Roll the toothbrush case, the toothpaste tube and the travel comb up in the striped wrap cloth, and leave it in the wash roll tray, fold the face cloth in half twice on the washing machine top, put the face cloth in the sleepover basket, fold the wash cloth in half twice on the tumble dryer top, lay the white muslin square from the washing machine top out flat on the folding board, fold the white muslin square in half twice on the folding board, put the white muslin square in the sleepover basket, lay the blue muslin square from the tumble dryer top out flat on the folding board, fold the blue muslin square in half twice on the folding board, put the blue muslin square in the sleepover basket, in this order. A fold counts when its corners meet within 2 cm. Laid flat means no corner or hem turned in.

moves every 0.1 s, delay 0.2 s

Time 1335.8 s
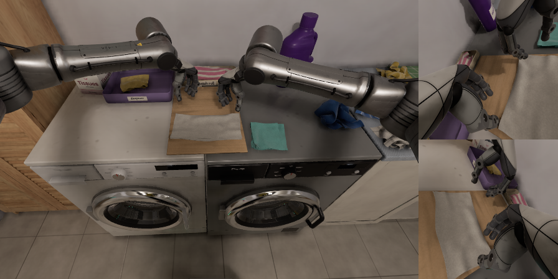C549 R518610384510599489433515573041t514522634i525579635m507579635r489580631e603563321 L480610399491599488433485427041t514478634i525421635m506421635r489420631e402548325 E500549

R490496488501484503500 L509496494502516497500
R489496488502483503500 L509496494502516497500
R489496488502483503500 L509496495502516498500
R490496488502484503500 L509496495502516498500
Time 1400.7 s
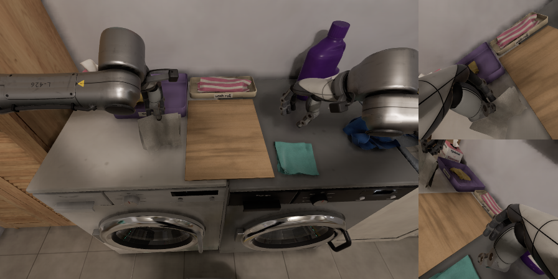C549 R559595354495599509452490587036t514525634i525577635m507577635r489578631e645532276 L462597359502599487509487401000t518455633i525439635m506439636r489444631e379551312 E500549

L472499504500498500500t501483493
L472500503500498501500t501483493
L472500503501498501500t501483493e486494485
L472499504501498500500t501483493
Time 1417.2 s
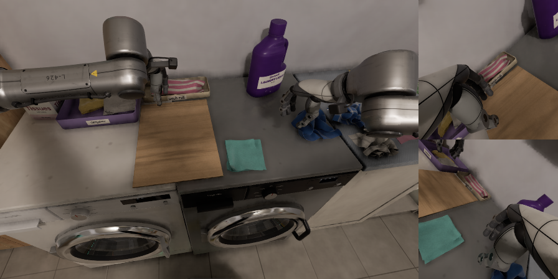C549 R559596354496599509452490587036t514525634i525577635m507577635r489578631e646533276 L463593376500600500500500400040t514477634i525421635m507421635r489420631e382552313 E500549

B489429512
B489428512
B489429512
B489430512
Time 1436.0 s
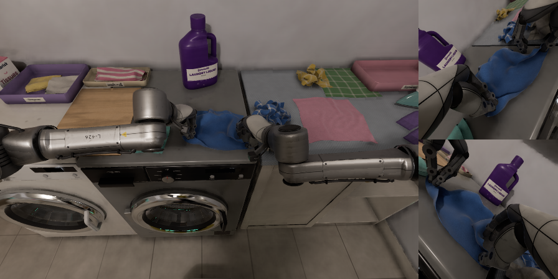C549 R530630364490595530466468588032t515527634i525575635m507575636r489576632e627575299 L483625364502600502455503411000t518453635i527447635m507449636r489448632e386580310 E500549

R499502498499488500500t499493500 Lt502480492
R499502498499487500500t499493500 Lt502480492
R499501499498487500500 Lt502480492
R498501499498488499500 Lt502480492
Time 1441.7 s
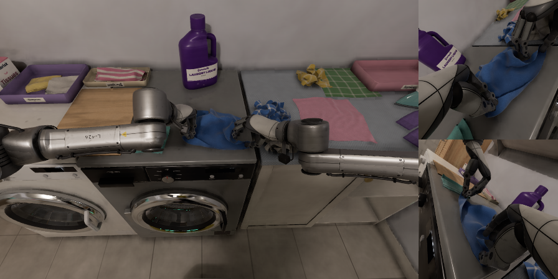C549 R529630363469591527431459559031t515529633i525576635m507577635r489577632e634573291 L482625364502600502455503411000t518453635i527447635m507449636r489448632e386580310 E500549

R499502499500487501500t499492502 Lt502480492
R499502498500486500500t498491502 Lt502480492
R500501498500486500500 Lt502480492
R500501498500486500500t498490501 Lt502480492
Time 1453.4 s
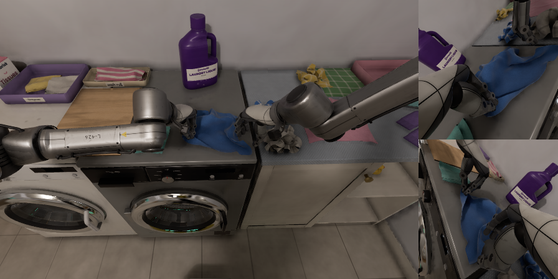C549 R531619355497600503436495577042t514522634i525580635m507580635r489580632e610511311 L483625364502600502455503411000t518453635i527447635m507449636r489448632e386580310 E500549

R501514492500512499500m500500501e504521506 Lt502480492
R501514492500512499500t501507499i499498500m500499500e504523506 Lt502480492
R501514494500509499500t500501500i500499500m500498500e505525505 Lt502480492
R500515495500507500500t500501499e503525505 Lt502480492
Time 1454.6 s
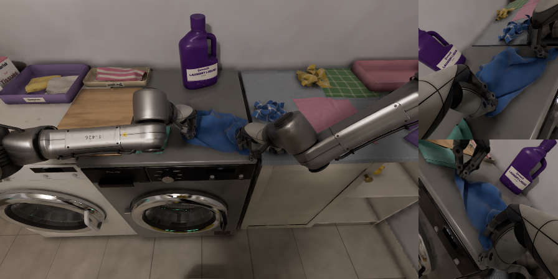C549 R531632351499600503457497590035t515526634i525576635m506576635r489577632e613529315 L483625364502600502455503411000t518453635i527447635m507449636r489448632e386580310 E500549

R500501499 Lt502480492
R500502499 Lt502480492
R500503499 Lt502480492
R500503499 Lt502480492
R500503499 Lt502480492
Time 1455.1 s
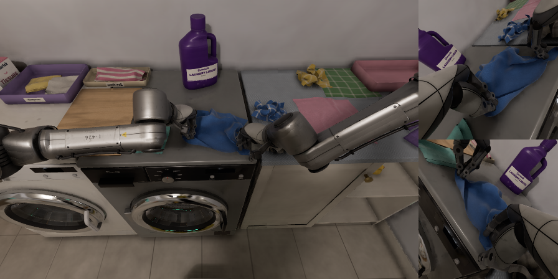C549 R531633351499600503457497590035t515526634i525576635m506576635r489577632e613530315 L483625364502600502455503411000t518453635i527447635m507449636r489448632e386580310 E500549

Rt500499501 Lt502480492
R500502499i500500501 Lt502480492
Lt502480492
Lt502480491
Lt502480491
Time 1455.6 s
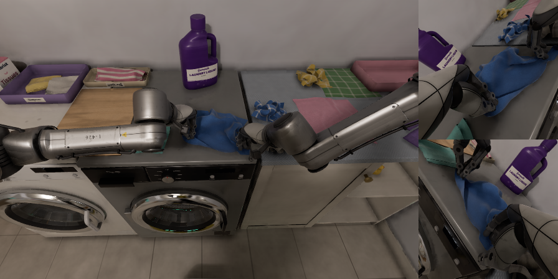C549 R531633352499600503457497590035t514526634i525576636m506576635r489577632e613530316 L483625364502600502455503411000t518453635i527447635m507449636r489448632e386580310 E500549

Ri501500500 Lt502480492
Lt502480492
Rt500499500 Lt502480492
Lt502480492
R500502499500500500500t500498500i500501499 Lt502480492
R501501499498497499500 Lt502480492
R501500499496494498500t500498500i500502499m500501500r500501500 Lt502480492
R501499500496492498500 Lt502480492
R501500500497491499500i499502501 Lt502480492
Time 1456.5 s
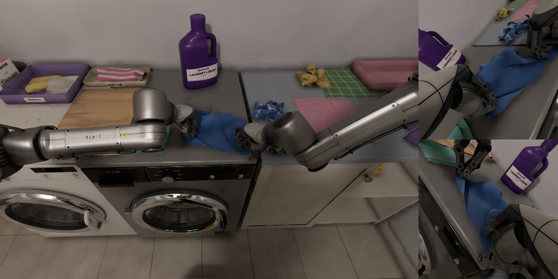C549 R531633352500600502456498590035t514525634i525576635m506576635r489577632e612529316 L483625364502600502455503411000t518453635i527447635m507449636r489448632e386580310 E500549

R502500500498491499500t500501500i499501501m500502501 Lt502480492
R502500500499491500500 Lt502480492
R501501501500491500500 Lt502480492
R501501501500490500500 Lt502480492
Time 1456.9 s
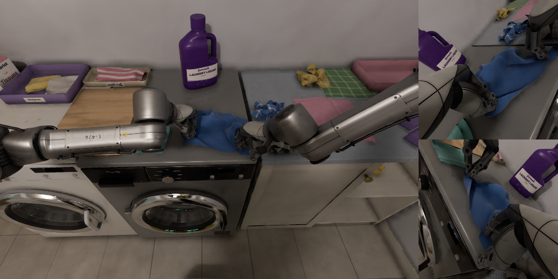C549 R532632352502600498445503583038t514524634i525578635m506577635r489578632e611525315 L483625364502600502455503411000t518453635i527447635m507449636r489448632e386580310 E500549

R501501501499490500500 Lt502480492
R501501501499491500500i501500500 Lt502480491
R502501501500491500500 Lt502480491
R502500501500492500500 Lt502480492
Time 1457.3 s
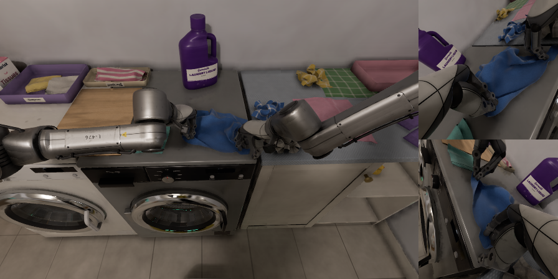C549 R532632353502600498434503575037t514524634i524577635m506577635r489578632e612524314 L483625364502600502455503411000t518453635i527447635m507448636r489448632e386580310 E500549

R501500500500495500500m500502501 Lt502480492
Lt502480492
Lt502480492
Lt502480492
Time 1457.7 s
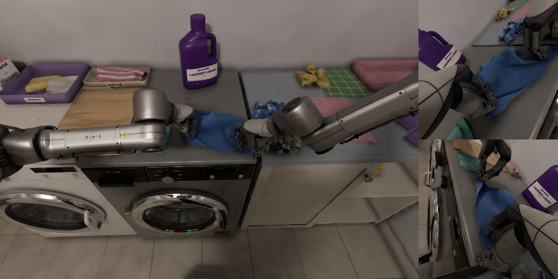C549 R533632353502600499426503567037t514524634i525577635m506577635r489578632e613524314 L483625364502600502455503411000t518453634i527447635m507449636r489448632e386580310 E500549

Lt502480492
Rt500502500i500498500m500498500r500497500 Lt502480492
R499501499t500504500m500499500r500494500 Lt502480492
R498500500t500501500i499500500r500499500 Lt502480492
R498500500500500500500t500503500i500497500m500497500r500498500 Lt502480492
R498500501t501504500i500496500m500495500r500496500 Lt502480492
R498500501501500501500i500496500 Lt502480492
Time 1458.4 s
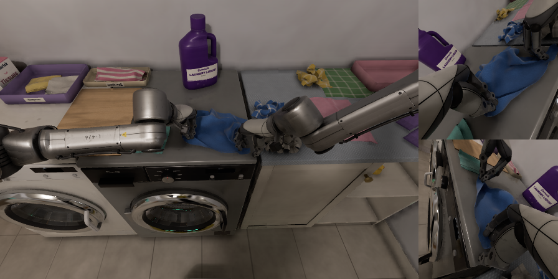C549 R532632353502600499426503567032t515527634i525576635m506576635r489574632e613524314 L483625364502600502455503411000t518453635i527447635m507449636r489448632e386580310 E500549

R498500500t501504500i500496500m500495500r500494500 Lt502480492
R499500500t501504500i500496500m500496500 Lt502480492
R498500500501500501500i500496500m500495500r500495500 Lt502480491
R498500501t501504500i500496500m500496500 Lt502480491
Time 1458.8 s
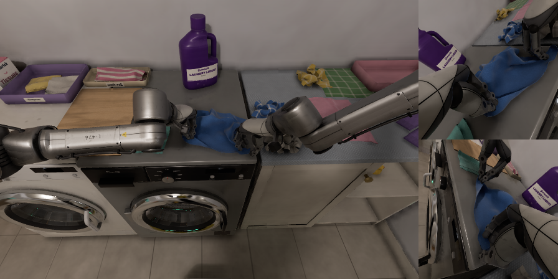C549 R532633354501600499426501567023t515531634i525571635m506570635r489570632e613525314 L483625364502600502455503411000t518453635i527447635m507448636r489448632e386580310 E500549

R499500501t501504500i500496500m500495500r500496500 Lt502480492
R498500501t501504500i500496500 Lt502480492
R498500500501500501500t501504500i500496500 Lt502480492
R499500500t500505498i500498499r500496500 Lt502480492
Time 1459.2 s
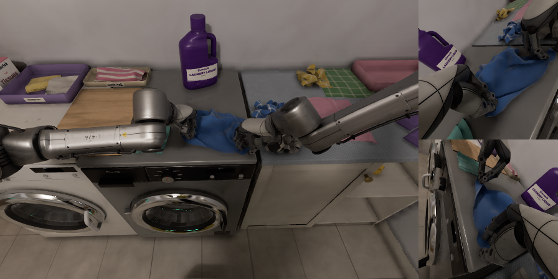C549 R531633355500600500426500567013t516536634i525566635m506564635r489564632e613526314 L483625364502600502455503411000t518453634i527447635m507449636r489448632e386580310 E500549

R500500499500500500500t501513496i499494498m500496499r500495500 Lt502480492
Rt502517494i499492497m500495498 Lt502480492
Rt501513495 Lt502480492
Rt500507498 Lt502480492
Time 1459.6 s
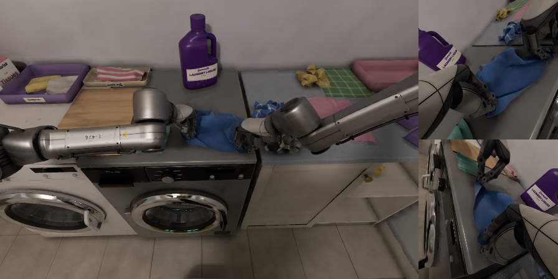C549 R530633355500600501426499567003t517542633i525562634m506561635r489560632e613527314 L483625364502600502455503411000t518453635i527447635m507449636r489448632e386580310 E500549

Rt500507498 Lt502480492
Rt500508497i499494498m500497499r500499500 Lt502480492
Rt500509496m500496499 Lt502480492
Rt500509496i499493498r500499500 Lt502480492
Rt500509496 Lt502480492
Rt500509496m500496498r500499500 Lt502480491
Rt500509496 Lt502480491
Rt500509496i498493497 Lt502480492
Rt500509496 Lt502480492
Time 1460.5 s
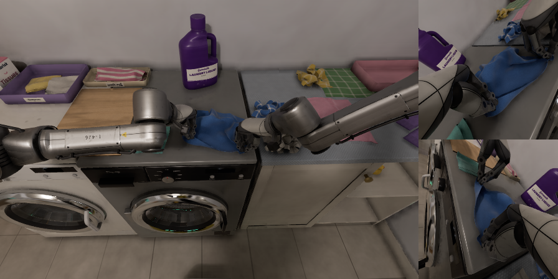C549 R530633355500600501426499567000t519550631i525559634m507558634r489556632e613527314 L483625364502600502455503411000t518453634i527447635m507449636r489448632e386580310 E500549

Rt500509496 Lt502480492
Rt500509496 Lt502480492
Rt500509496i499492497 Lt502480492
Rt500509496 Lt502480492
R500498500t500509496 L500497499t502480492
R501489501500502500500t500509496 L500489500t502480492
R502480503501504500500t500509496 L499481501t502480492
R501475503501504501500t500509496 L498477500500500501500t502480492
R500475502501504501500t500509496 L498477500499500501500t502480492
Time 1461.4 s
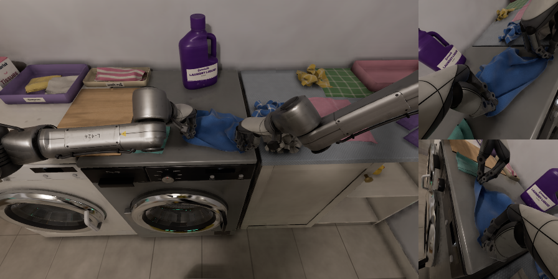C549 R530631355500600500426500568000t519550631i525559634m507558634r489556632e613525314 L483623364502600502455503411000t518453635i527447635m507449636r489448632e386579310 E500549

R501475503500504500500t500509496 L499477502t502480492
R501476504500504500500t500509496 L499478503t502480492
R500476505500504500500t500509496 L498478504t502480491
R500476506500504500500t500509496 L498479504t502480491
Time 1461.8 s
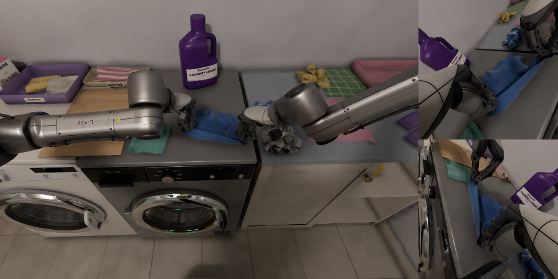C549 R531621357499600502431498572000t519550631i525559634m507558634r489556632e614517311 L482614365501600501455502411000t518453635i527447635m507448636r489448632e385573312 E500549

R500476507500504499500t500509496 L498478504t502480492
R501476507500504499500t500509496 L498479504499500501500t502480492
R500476507500503499500t500509496e494483495 L498478504t502480492
R501476507500503500500t500509496e497486494 L498478503t502480492
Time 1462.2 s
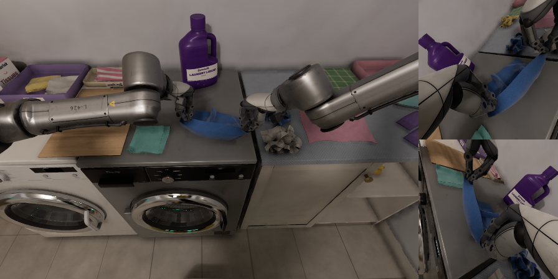C549 R531611360499600501435498576000t519550631i525559634m507558634r489556632e612508308 L481605367501600501455502410000t518453634i527447635m507449636r489448632e385567314 E500549

R501476507500504500500t500509496e496486494 L499478504t502480492
R500476507500504499500t500509496e495486495 L499478504t502480492e501483504
R499476507500504499500t500509496e494487496 L498478504t502480492
R499476507500504499500t500509496e494487496 L498478503t502480492
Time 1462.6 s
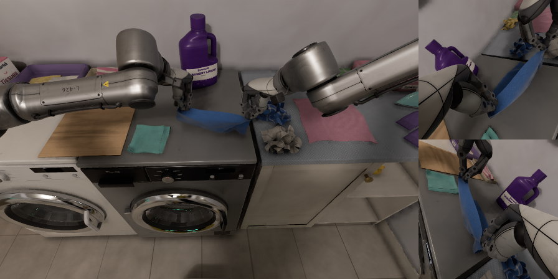C549 R532601364499600501439498579000t519550631i525559634m507557634r489556632e610500305 L481596369500600500455500410000t518453635i527447635m507449636r489448632e386561315 E500549

R500476507500504499500t500509496e495488495 L499478503499500500500t502480492
R501477506500504499500t500509496e495488495 L499477503t502480492
R501476506500503499500t500509496e495488495 L499478502t502480492
R500475505500502499500t500509496e496489495 L499478500499500501500t502480491
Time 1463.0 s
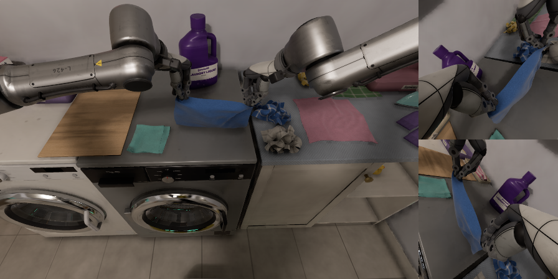C549 R532591367500600500444500583000t519550631i525559634m507557634r489556632e609495302 L480587371500600500455500411000t518453635i527447635m507448636r489448632e386554317 E500549

R500475503499502499500t500509496e496490495 L499478499t502480491
R500475503499502499500t500509496e497491495 L500477500t502480492
R499475502499502499500t500509496e498494496 L499478500499500501500t502480492
R499475502499502499500t500509496e499495497 L499478501t502480492
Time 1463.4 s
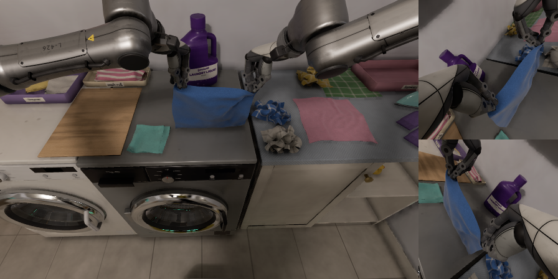C549 R532581369501600500447501585000t519550631i525559634m507557634r489556632e608490299 L480578372500600498455498411000t518453634i527447635m507449636r489448632e387547317 E500549

R500475502499502499500t500509496e496492496 L499477501t502480492
R500475502499502499500t500509496e494489495 L499477500499500500500t502480492
R499475501499502499500t500509497e493488495 L499477499t502480492
R500475501499502499500t500509497e493489496 L499477500499500501500t502480492
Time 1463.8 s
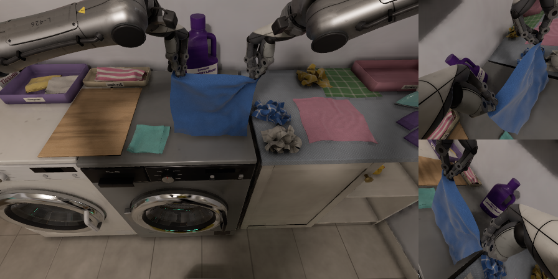C549 R532571371502600498450503586000t519550631i525559634m507557634r489556632e608487296 L479569373499600497455497411000t518453634i527447635m507448636r489448632e388542318 E500549

R500475502499502499500t500509496m500497499r500499500e493491497 L499478500t502480492
R500477502500502499500t500509496m499496499e493493498 L499480500499500501500t502480492
R499486500t500509496e495496500 L499487499t502480491
Rt500510496e497499502 Lt502480491
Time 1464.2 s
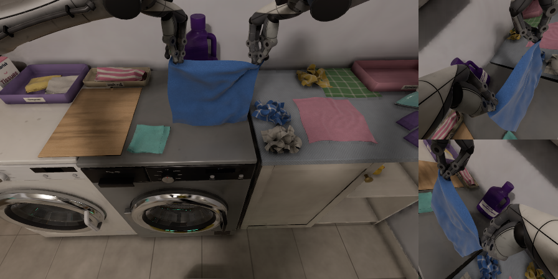C549 R532561372502600496452504588000t519550631i525560635m507557634r489556632e606482294 L479560373498600496456495411000t518453635i527447635m507448636r489448632e390536319 E500549

R500499499t500510496 L500499499t502480492
Rt500510496 Lt502480492
Rt500510496i498491497 Lt502480492
Rt500510496 Lt502480492
